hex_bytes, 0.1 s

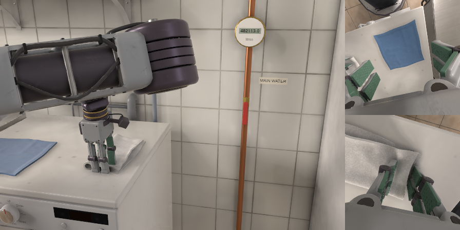R -202 450 883, 3 99 11, -26 11 -96, 34. L -564 206 942, 0 100 0, -97 0 23, 112. Camera 1321, 0 33 94, 100 1 0

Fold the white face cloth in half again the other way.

7F77DA7F8800800800C96800800800800800800000
